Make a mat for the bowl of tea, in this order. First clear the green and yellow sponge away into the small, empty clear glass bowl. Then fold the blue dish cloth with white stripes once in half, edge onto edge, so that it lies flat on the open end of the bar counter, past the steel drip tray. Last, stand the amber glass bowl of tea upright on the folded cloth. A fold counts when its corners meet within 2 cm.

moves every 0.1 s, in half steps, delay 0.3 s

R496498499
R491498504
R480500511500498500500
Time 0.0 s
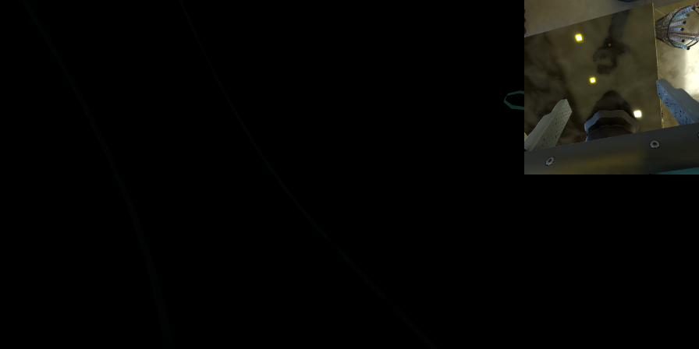C526 R566530282500600500421500561110

R461502525500496500500
R436506543500494500500
R415510559500492500500
R401514568500490500496
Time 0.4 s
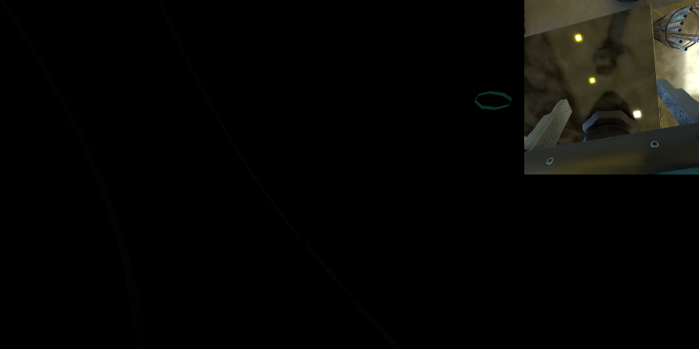C526 R565530284500600500420500560110

R396518573500488500500
R394520574502486500500
R394524576502484500500
R396528573502484500500
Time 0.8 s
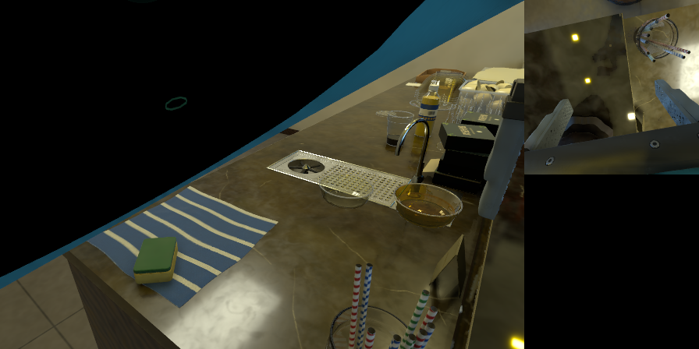C526 R551533294500600499417500556106

R396532575500484502500
R398534573500482502497
R398536575500482502500
R398538573502480502500
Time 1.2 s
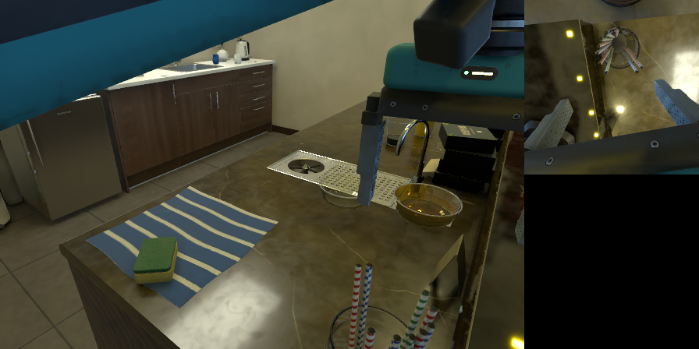C526 R533537307501600500413501548106

R400542572502480502500
R400544572502478502500
R400544572502478502500
R400544572502478502497
